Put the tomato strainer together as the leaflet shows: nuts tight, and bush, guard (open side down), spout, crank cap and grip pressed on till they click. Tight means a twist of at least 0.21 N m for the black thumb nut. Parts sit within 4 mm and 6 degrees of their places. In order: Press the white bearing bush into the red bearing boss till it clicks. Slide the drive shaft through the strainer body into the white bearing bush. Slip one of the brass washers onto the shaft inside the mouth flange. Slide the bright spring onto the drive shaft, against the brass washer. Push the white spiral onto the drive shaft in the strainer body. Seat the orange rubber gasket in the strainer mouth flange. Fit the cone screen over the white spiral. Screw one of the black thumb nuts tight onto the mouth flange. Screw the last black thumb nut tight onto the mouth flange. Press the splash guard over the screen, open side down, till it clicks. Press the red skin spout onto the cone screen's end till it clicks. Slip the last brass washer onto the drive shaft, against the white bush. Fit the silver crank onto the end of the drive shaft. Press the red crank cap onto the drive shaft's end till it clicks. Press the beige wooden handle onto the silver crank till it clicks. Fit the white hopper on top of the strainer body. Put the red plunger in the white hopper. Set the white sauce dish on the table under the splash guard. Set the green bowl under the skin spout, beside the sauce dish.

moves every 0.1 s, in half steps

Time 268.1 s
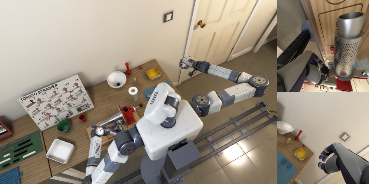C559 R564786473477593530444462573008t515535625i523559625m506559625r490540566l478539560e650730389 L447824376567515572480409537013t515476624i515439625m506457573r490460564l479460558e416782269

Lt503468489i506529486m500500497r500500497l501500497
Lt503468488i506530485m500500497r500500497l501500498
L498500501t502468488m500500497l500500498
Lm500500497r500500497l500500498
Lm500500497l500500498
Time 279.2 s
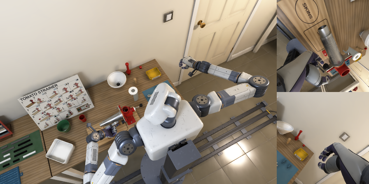C559 R564786473477593530444462573008t515535625i523559625m506559625r490540566l478539560e650730389 L439815372579511560517402495028t516483624i515424625m506456572r490460564l478461558e417774260

L490424546521552550500r500500502l500500502
L499432550520550548500m500500501
L507440553520548548500
L510452554518542544500e445484580
L514462558518540543500e468524586
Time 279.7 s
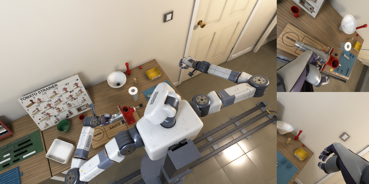C559 R564786473477593530444462574008t515535625i523559625m506559625r490540566l478539560e650730389 L439800383588539528547419465028t516483624i515424626m506457574r490460566l478461560e398765278

L519468562518540543500e482548597
L528472571520542548500
L532480576521546550500
L539490579520546553500
L543500579519546553500
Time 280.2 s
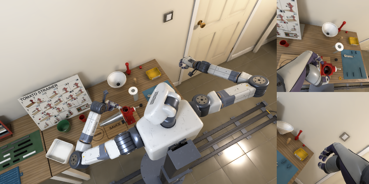C559 R564786473477593530444462574008t515535625i523559625m506559625r490540566l478539560e650730389 L445796399572569506555448434028t516483624i515424626m506457574r490460566l478461560e396777305

L548512576516544557500
L552524574514544558500
L555534568511542557500
L561544565508542559500
L563556557507540562500
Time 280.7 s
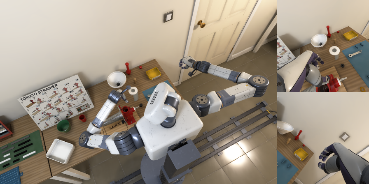C559 R564786473477593530444462574008t515535625i523559625m506559625r490540566l478539560e650730389 L456803416531595495542481411028t516483624i515424626m506457574r490460566l478461560e403783336

L565568552505538563500
L565582543502536564500
L562592538499534564500
L561600531499534564500
L563608526500534565500
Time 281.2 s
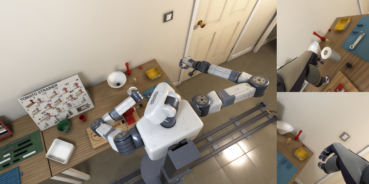C559 R564786473477593530444462574008t515535625i523559625m506559625r490540566l478539560e650730389 L470823427476597495517499401028t516483624i515424626m506457574r490460566l478461560e418787357

L562608520501532563500
L557608515500530556500
L546600510500524543500
L528582506500516527500
L512552501499508512500
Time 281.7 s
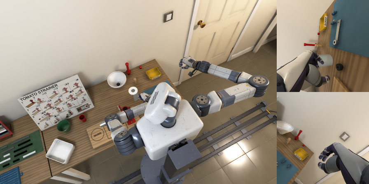C559 R564786473477593530444462574008t515535625i523559625m506559625r490540566l478539560e650730389 L480847431437578504494501400028t516483624i515424626m506457574r490460566l478461560e437793365

hold
L499504498500500500500
hold
hold
L504522500
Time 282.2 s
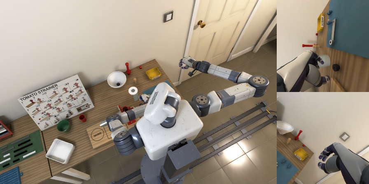C559 R564786473477593530444462573008t515535625i523559625m506559625r490540566l478539560e650730389 L481849431436576505493501400028t516483624i515424626m506457574r490460566l478461560e439793365

L506542499499500498500
L507552496e516510496
L504544498
L499536498
L496524500
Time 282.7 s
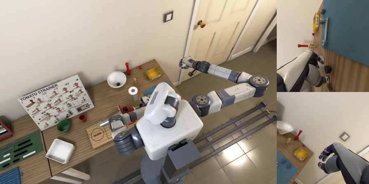C559 R564786473477593530444462573008t515535625i523559625m506559625r490540566l478539560e650730389 L482860431436577505493501400028t516483624i515424626m506457574r490460566l478461560e442796364

L496514500
hold
L499504498
hold
L500500500t500488500i500512500
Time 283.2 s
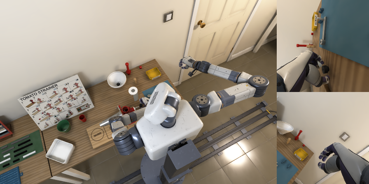C559 R564786473477593530444462573008t515535625i523559625m506559625r490540566l478539560e650730389 L481862431436577505493501400028t516483624i515424626m506457574r490460566l478461560e442796364

hold
Lt499489500i500513500
Lt500490500i500506500
Lt501496499i501507498l501500499
Lt502489496i502514495m500500497r500500497l501500498
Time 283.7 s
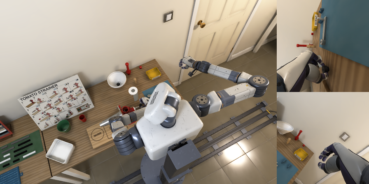C559 R564786473477593530444462573008t515535625i523559625m506559625r490540566l478539560e650730389 L481861431436577505493501400012t515473625i515434626m506457574r490460566l478461559e442796364

Lt502483494i503519493l501500497
Li502516494m500500497r500500497
Lt502480494i503517495m500500497r500500497l501500498
Lm500500497l501500498
Lm500500497r500500497l500500498
